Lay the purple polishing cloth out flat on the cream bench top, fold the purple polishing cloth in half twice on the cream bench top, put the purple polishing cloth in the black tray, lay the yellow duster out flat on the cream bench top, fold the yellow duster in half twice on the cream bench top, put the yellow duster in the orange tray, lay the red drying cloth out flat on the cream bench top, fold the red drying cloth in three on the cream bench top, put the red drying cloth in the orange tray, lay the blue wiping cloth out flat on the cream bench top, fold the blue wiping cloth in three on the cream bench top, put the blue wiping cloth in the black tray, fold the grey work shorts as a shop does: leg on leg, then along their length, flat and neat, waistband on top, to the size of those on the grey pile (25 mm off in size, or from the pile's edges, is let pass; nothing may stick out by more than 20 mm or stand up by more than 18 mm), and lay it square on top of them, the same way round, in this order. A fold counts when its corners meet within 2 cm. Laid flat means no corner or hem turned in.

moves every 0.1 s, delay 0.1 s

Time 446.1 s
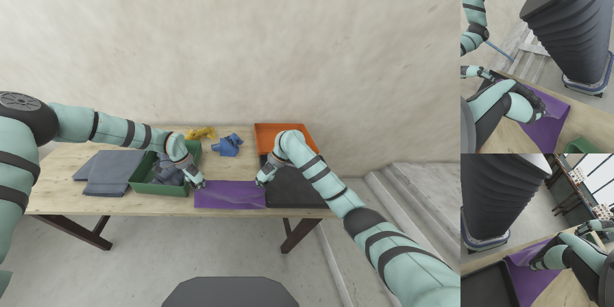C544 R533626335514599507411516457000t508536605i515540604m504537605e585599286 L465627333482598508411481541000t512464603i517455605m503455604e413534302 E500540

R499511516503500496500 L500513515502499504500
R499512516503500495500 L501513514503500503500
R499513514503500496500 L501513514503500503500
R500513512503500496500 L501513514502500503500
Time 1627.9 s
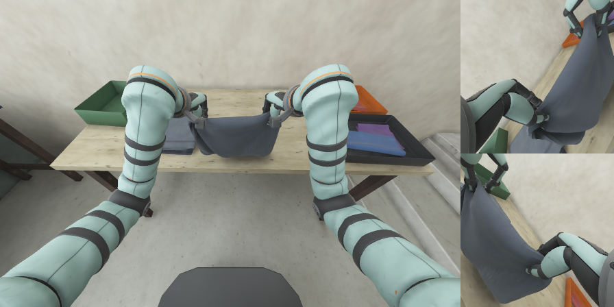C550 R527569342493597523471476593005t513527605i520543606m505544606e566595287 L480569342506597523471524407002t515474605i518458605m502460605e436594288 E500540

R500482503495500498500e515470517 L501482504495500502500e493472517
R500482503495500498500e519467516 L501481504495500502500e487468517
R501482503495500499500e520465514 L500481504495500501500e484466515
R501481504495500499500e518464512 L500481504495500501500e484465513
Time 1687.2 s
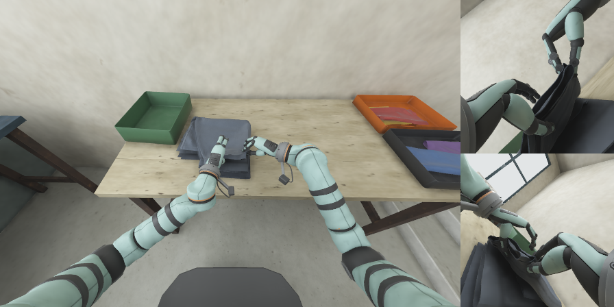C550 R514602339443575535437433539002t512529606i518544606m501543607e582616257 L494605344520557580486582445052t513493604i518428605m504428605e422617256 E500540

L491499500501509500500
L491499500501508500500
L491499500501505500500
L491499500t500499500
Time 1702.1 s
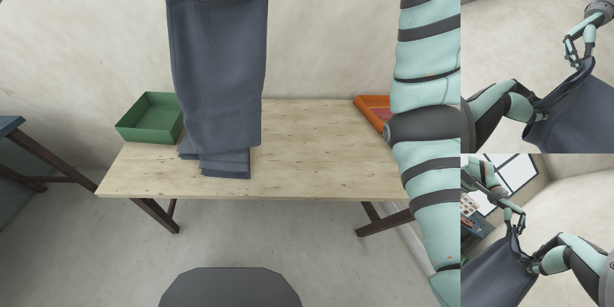C550 R514499348443575535436433539002t512529606i518544606m501543607e583544300 L480499350533569564468572439001t513471606i519458606m503457607e397524285 E500540

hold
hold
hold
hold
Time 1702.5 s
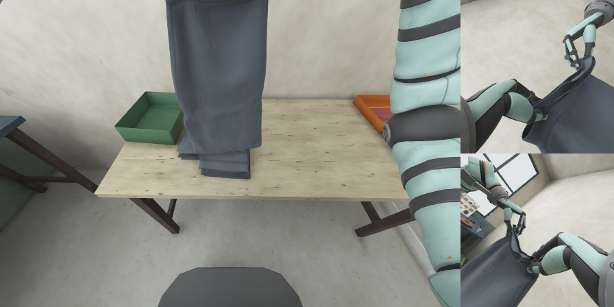C550 R514499348443575535436433539002t512529606i518544606m501543607e583544300 L480499350533569564468572439001t513471606i519458606m503457607e397524285 E500540

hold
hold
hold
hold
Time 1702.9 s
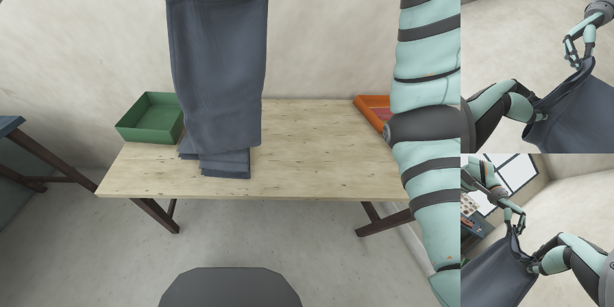C550 R514499348443575535436433539002t512529606i518544606m501543607e583544300 L480499350533569564468572439001t513471606i519458606m503457607e397524285 E500540

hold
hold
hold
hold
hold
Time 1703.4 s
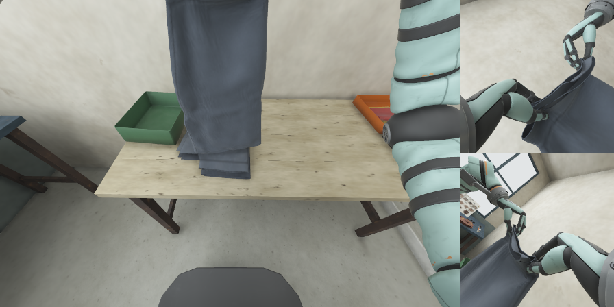C550 R514499348443575535436433539002t512529606i518544606m501543607e583544300 L480499350533569564468572439001t513471606i519458606m503457607e397524285 E500540

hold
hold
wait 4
R501500498 L501499498
L501498498
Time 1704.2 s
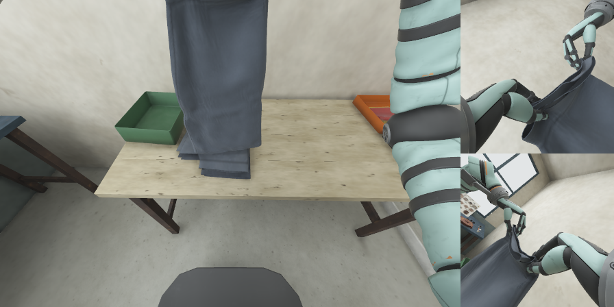C550 R514499348443575535436433539002t512529606i518544606m501543607e583544300 L480499350533569564468572439001t513471606i519458606m503457607e397524285 E500540

R501501498 L501497499
R501502498 L501496499
L501496498
R501501498500501500500 L501496498
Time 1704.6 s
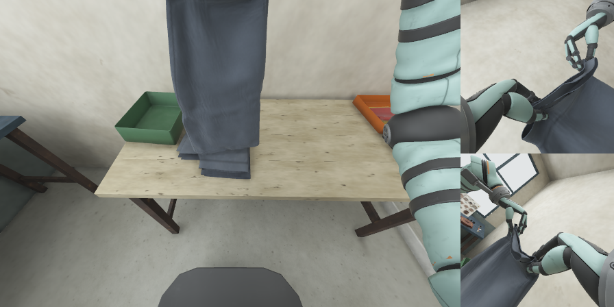C550 R514500348443575535436433539002t512529606i518544606m501543607e584545300 L480498350533569564468572439001t513471606i519458606m503457607e398523286 E500540

R501502498 L501496498
R500502498 L502496498
R500502498 L502496499
R500502498 L501496499
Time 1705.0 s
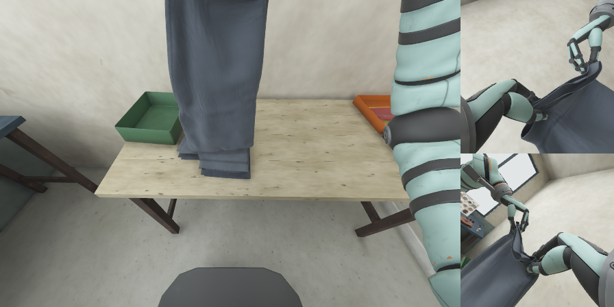C550 R515500348443575535437433539002t512529606i518544606m501543607e584545300 L481496350533569564468572439001t513471606i519458606m503457607e399522286 E500540

R500502498 L501497498
L501498497
hold
L500499498
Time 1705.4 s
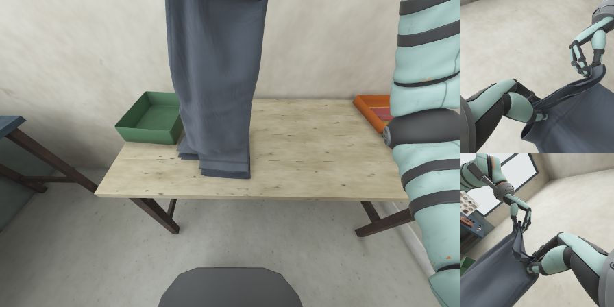C550 R514501348443575535436433539002t512529606i518544606m501543607e584546300 L481495350533569564468572439001t513471606i519458606m503457607e400521286 E500540

hold
hold
hold
hold
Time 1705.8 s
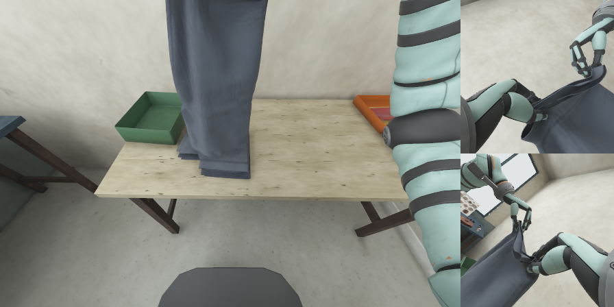C550 R514501348443575535436433539002t512529606i518544606m501543607e584546300 L481494350533569564468572439001t513471606i519458606m503457607e400521286 E500540

hold
hold
hold
hold
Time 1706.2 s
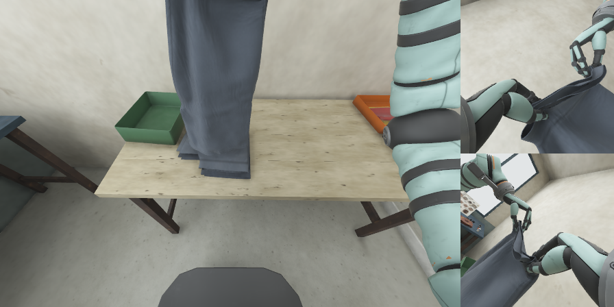C550 R514501348443575535436433539002t512529606i518544606m501543607e584546300 L481494350533569564468572439001t513471606i519458606m503457607e400521286 E500540

hold
hold
hold
hold
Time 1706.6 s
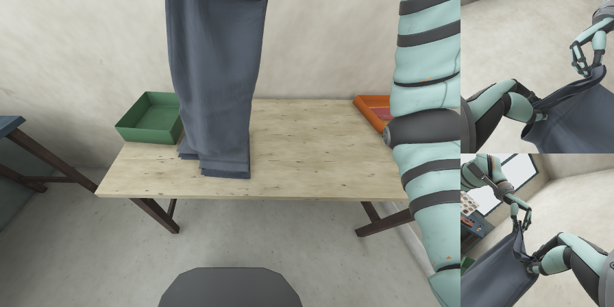C550 R514501348443575535436433539002t512529606i518544606m501543607e584546300 L481494350533569564468572439001t513471606i519458606m503457607e400521286 E500540

hold
hold
hold
hold
hold
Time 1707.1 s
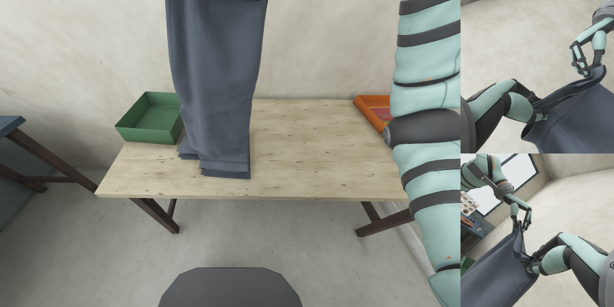C550 R514501348443575535436433539002t512529606i518544606m501543607e584546300 L481494350533569564468572439001t513471606i519458606m503457607e400521286 E500540

hold
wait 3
R500500495 L499501496
R500500492 L499502493
R499500489 L498502490
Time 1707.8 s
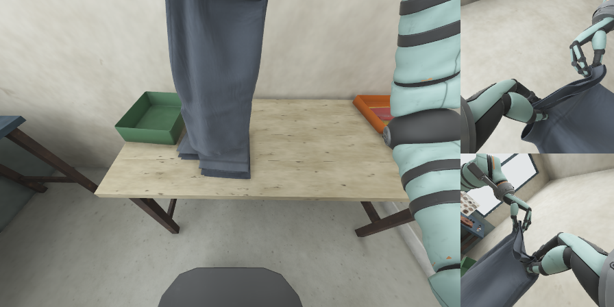C550 R514501347443575535436433539002t512529606i518544606m501543607e585546300 L481495350533569564468572439001t513471606i519458606m503457607e399521286 E500540

R498500486 L497502489
R498500485 L497502488
R498500485 L497502488
R498501486 L498503488
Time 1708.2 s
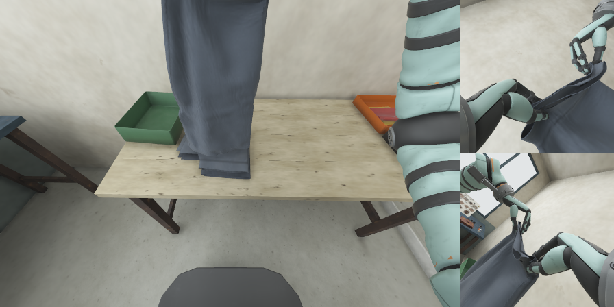C550 R514501342443575535437433539002t512529606i518544606m501543607e587546299 L480496346533569564468572439001t513471606i519458606m503457607e397521284 E500540

R497501486 L498504488
R497500486 L497504488
R497500486501500500500e500501500 L497503488
R497501486 L497502487
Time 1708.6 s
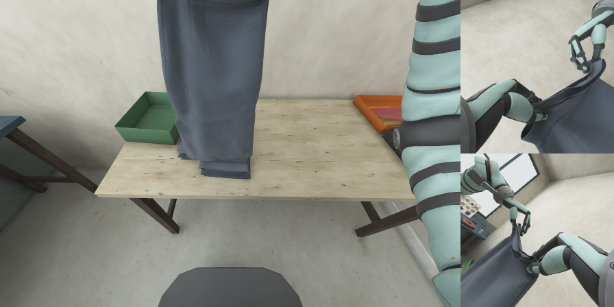C550 R512501337443575535437433539002t512529606i518544606m501543607e589546298 L479497341533569564468572439001t513471606i519458606m503457607e394521282 E500540

R498502486 L498502487
R498502487 L498502487
R498502487 L497503486
R497503486 L497503486
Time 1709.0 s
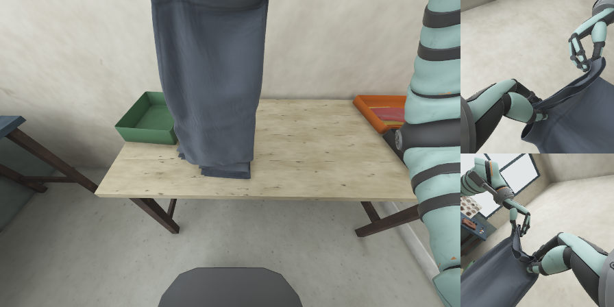C550 R511501331444574536437433539002t512529606i518544606m501542607e590546298 L478498336534569564468572439001t513471606i519458606m503457607e391521279 E500540

R497503486 L497503486
R498503487 L497502486
R498503487 L497502487
R498503486 L498502487
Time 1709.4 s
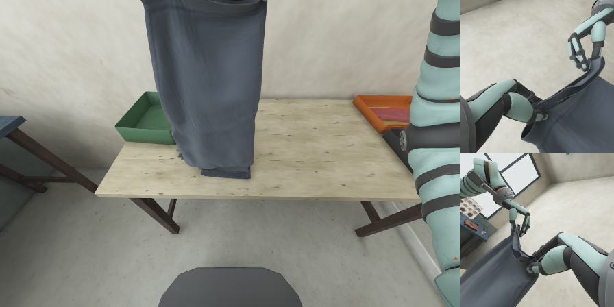C550 R510502326443574536437433539002t512529606i518544606m501542607e591546297 L476499330533569564468572439001t513471606i519458606m503457607e389521276 E500540

R497503487 L497503487
R498505489 L498505488
R499508491 L498508491
R499511493e500509500 L499510494
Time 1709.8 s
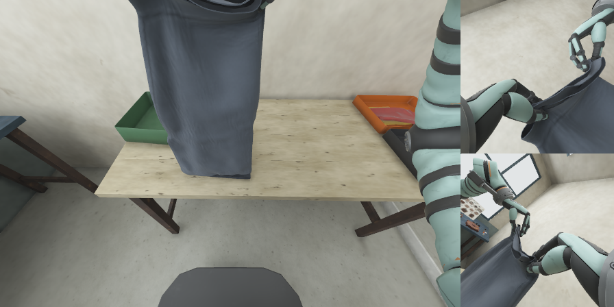C550 R509504321444574536437433539002t512529606i518544606m501542607e593546296 L475501325534569564468572439001t513471606i519458606m503457607e386520273 E500540

R499513495 L499512495
R500513495 L499512495
R500512495 L499512495
R499509496 L500510495
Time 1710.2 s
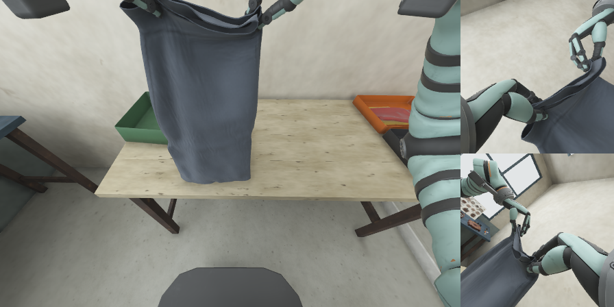C550 R509509319443574536437433539002t512529606i518544606m501542607e594551296 L475506324533569564468572439001t513471606i519458606m503457607e384522271 E500540

R499507497 L500507496
hold
R500502498
hold
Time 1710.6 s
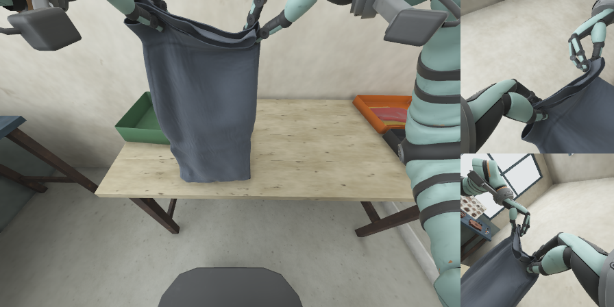C550 R508512318443574536437433539002t512529606i518544606m501542607e594553295 L475509323533569564468572439001t513471606i519458606m503457607e383523270 E500540

hold
hold
hold
hold
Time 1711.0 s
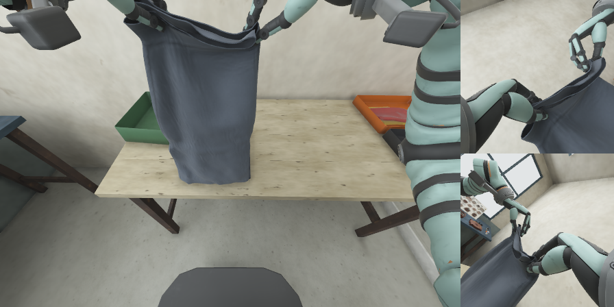C550 R508512318443574536437433539002t512529606i518544606m501542607e594553295 L475509323533569564468572439001t513471606i519458606m503457607e383523270 E500540

hold
hold
hold
hold
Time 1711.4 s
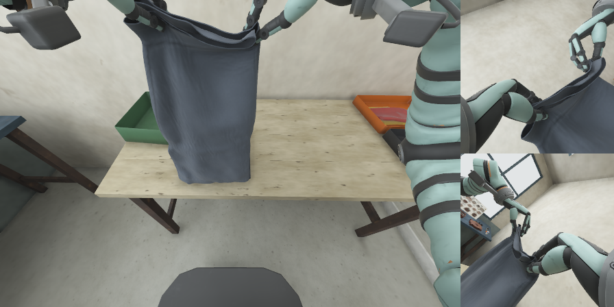C550 R508512318444574536437433539002t512529606i518544606m501542607e594553295 L475509323533569564468572439001t513471606i519458606m503457607e383523270 E500540

hold
hold
hold
hold
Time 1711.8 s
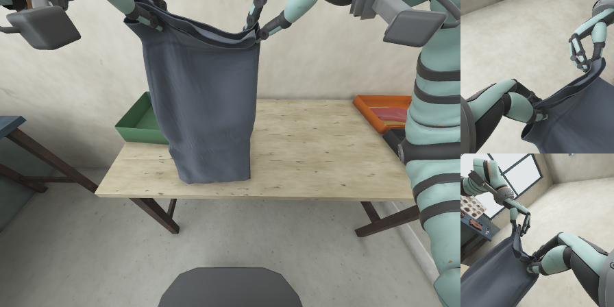C550 R508512318443574536437433539002t512529606i518544606m501542607e594553295 L475509323533569564468572439001t513471606i519458606m503457607e383523270 E500540

hold
hold
hold
hold
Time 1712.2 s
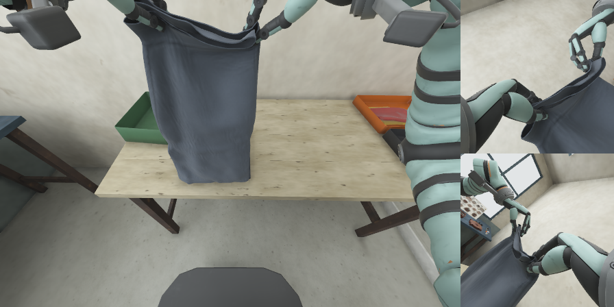C550 R508512318443574536437433539002t512529606i518544606m501542607e594553295 L475509323533569564468572439001t513471606i519458606m503457607e383523270 E500540

hold
hold
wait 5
R500501502 L500502501
R500503505 L499504504
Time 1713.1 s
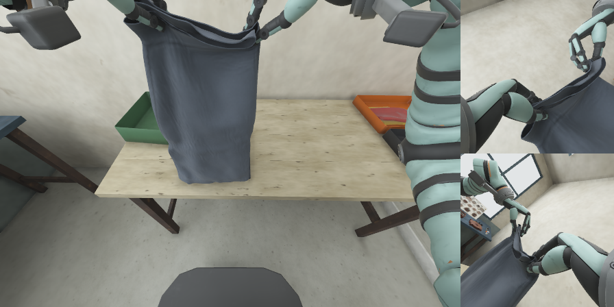C550 R508512318443574536437433539002t512529606i518544606m501542607e594553295 L475509323533569564468572439001t513471606i519458606m503457607e383523270 E500540

R500505509 L499506508
R499507511 L499507511
R498508513 L499508512
R498507513500500500500 L499508512
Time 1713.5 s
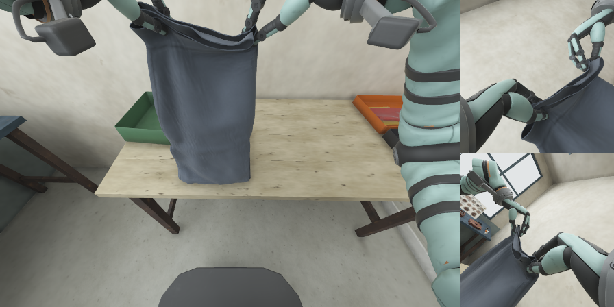C550 R508514322443574536437433539002t512529606i518544606m501542607e593555296 L474511327534569564467572439001t513471606i519458606m503457607e383525272 E500540

R499506512e492508503 L499508512
R499506512500500500500 L500507512e502502503
R499507513 L500506512
R500507512 L500505511
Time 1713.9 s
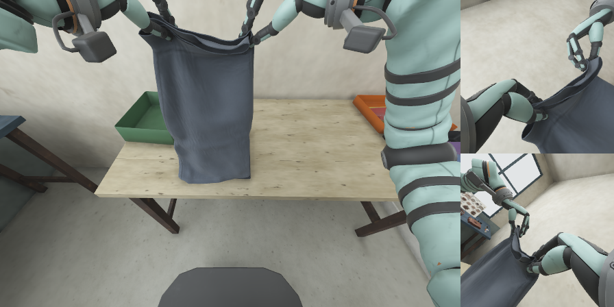C550 R507517329443575535436433539002t512529606i518544606m501542607e590559297 L474515333534569564468572439001t513471606i519458606m503457607e384528273 E500540

R500507512 L500506512
R499506513 L499505513
R499506513 L499506513
R500506513 L499506513
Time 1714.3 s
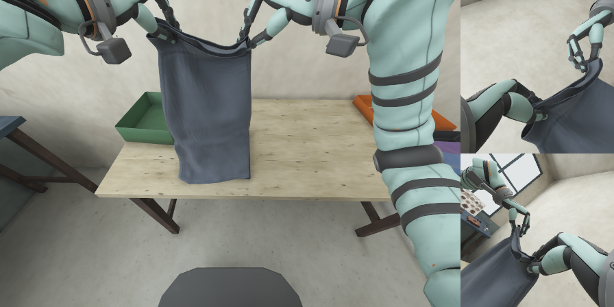C550 R506520335443575535436433539002t512529606i518544606m501542607e588562297 L473517339533569564467572439001t513471606i519458606m503457607e384530275 E500540

R501506513 L500505512
R501505513 L500505512
R501505513 L500505513
R500505513 L500505513
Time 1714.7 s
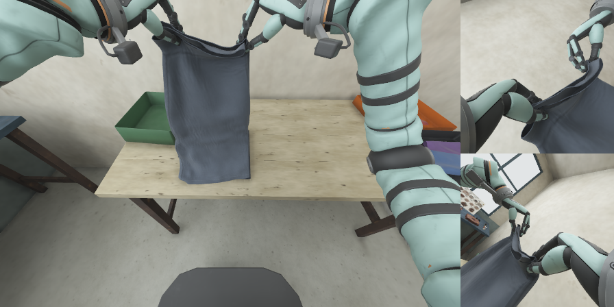C550 R507522342443575535436433539002t512529606i518544606m501542607e586563297 L473519345533569564467572439001t513471606i519458606m503457607e386533278 E500540

R500506513 L500505513
R501506513 L500505514
R501505512e492503503 L499505514
R500504512 L499505513
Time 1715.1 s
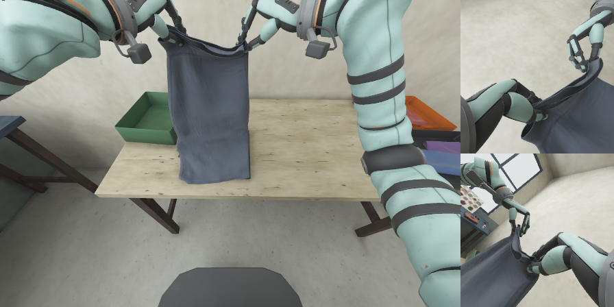C550 R507525349443575535436433539002t512529606i518544606m501542607e583565298 L473522353534569564467572439001t513471606i519458606m503457607e388536281 E500540

R500504513 L500505513
R501505513 L500505513
R501506513 L500505513
R500505513 L500504513
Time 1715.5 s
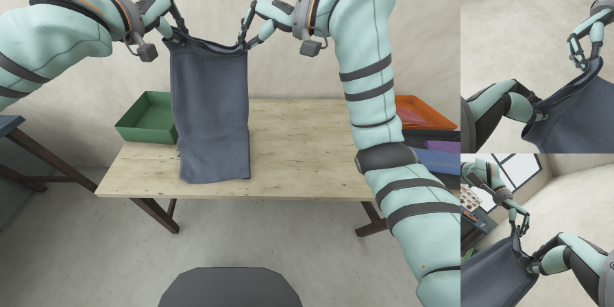C550 R507526354443575535436433539002t512529606i518544606m501542607e581565299 L473524358534570564467572439001t513471606i519458606m503457607e390537282 E500540

R500505512 L501504513
R501505512 L501504512
R501504513 L501504513
R500504514 L501504513
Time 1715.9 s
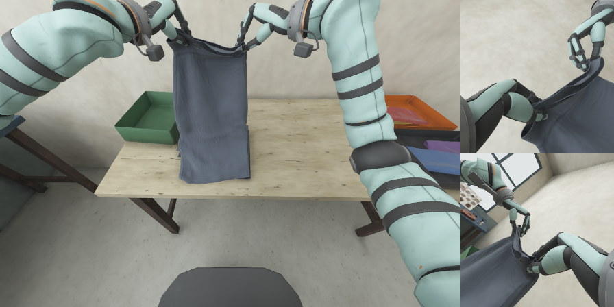C550 R507529361443575535436433539002t512529606i518544606m501542607e579565299 L473526365533569564467572439001t513471606i519458606m503457607e392539285 E500540

R501505514 L500504513
R501505514 L500505513
R501504513 L501504513
R501503512 L501503512
